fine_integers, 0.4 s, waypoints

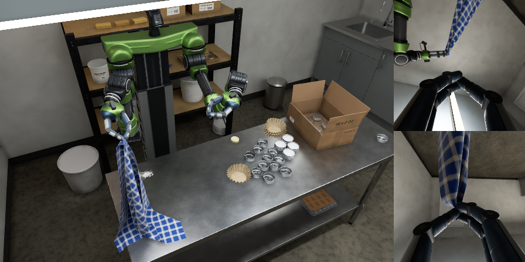R 736 -368 560, 87 8 -48, -13 99 -7, 0, tips 0 -8 144, 12 3 146, -12 4 147. L 737 -9 558, 25 -96 -10, 90 27 -34, 0, tips 0 5 145, 12 -3 146, -12 -4 146. Camera 1586 -471 1241, -70 33 -63, 43 90 0
73576,-36759,55964,-1772,20684,63,0,0,-769,14378,1152,335,14589,-1152,370,14650,73749,-884,55815,8483,16189,-12230,0,0,477,14454,1152,-328,14601,-1151,-350,14627

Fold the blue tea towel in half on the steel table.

73580,-36741,55978,-1768,20682,66,0,0,414,13838,1152,-635,14111,-1151,-823,14076,73746,-880,55822,8482,16187,-12231,59,0,281,14377,1151,-338,14572,-1152,-248,14557
